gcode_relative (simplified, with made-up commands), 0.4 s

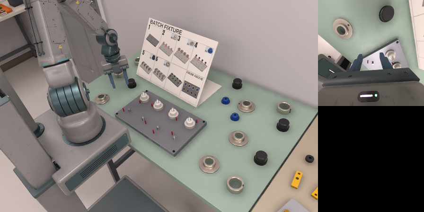R 341 129 112, -7 -12 -99, 88 -47 0, 52. Base. Camera -169 -729 850, 47 56 -68, 68 -72 -12

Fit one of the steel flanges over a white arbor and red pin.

G91 G1 X-27.4 Y46.6 Z-2.8 A0.2 B0.0 C32.7 S57.6
